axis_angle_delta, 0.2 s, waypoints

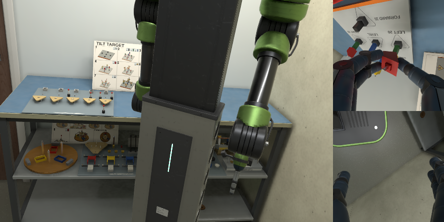R 129 -221 758, 21 0 -98, 98 0 21, 126, tips 0 -75 146, 12 74 147, -12 74 147. L 528 250 984, 62 -18 -76, -9 95 -30, 19, tips 0 19 145, 12 -17 146, -12 -17 147. Base. Camera -948 -214 1509, 86 28 -42, 36 -93 12

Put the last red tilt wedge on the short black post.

right position: 0.0 0.0 0.0; index: 0.0 0.0 0.0; middle: 0.0 0.0 0.0
left position: 1.5 -2.2 -0.2; rotation: 0.57 0.15 -0.80 16.6; gripper: 0.5; thumb: 0.0 -1.1 -0.3; index: 0.0 0.7 -0.2; middle: 0.0 0.8 -0.2
base: 0.0 0.0 0.0
